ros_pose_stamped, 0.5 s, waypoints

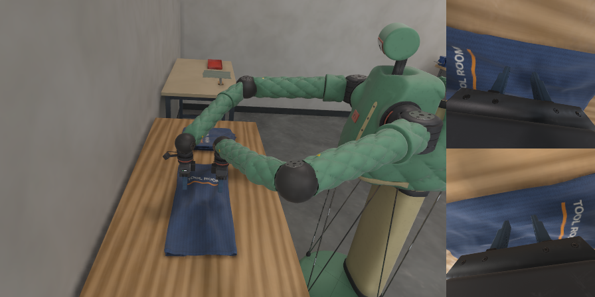R 904 22 100, 0 0 -100, 3 -100 0, 44. L 743 35 98, 0 0 -100, 5 100 0, 44. Base. Camera 835 1176 910, -7 -88 -47, -100 5 6
right_pose: {position: {x: 0.9042, y: 0.0221, z: 0.0997}, orientation: {x: -1.000, y: -0.014, z: -0.001, w: 0.000}}
right_gripper: {position: 0.0439}
left_pose: {position: {x: 0.7430, y: 0.0352, z: 0.0977}, orientation: {x: 0.026, y: 1.000, z: 0.002, w: 0.000}}
left_gripper: {position: 0.0438}
base: {forward: 0.0000, left: 0.0000, turn_left: 0.000}

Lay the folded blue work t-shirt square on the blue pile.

right_pose: {position: {x: 0.9078, y: 0.0275, z: 0.0980}, orientation: {x: -1.000, y: 0.004, z: 0.000, w: 0.000}}
left_pose: {position: {x: 0.7434, y: 0.0297, z: 0.0955}, orientation: {x: 0.007, y: 1.000, z: 0.001, w: -0.002}}
base: {forward: -0.0001, left: 0.0004, turn_left: 0.000}
